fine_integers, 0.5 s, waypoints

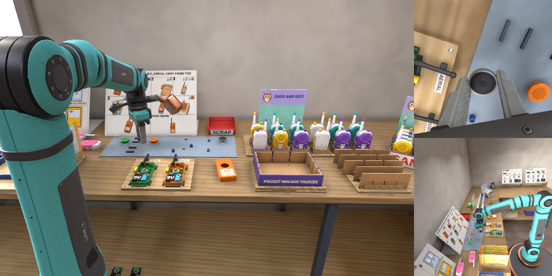R 375 460 70, 0 0 -100, 3 100 0, 33. Base. Camera 97 -479 523, 47 77 -43, 85 -53 -2
37487,46013,7039,471,31399,5,3263,0,0,0

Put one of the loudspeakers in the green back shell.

33434,34012,6906,2181,31314,-67,2438,37,-26,0
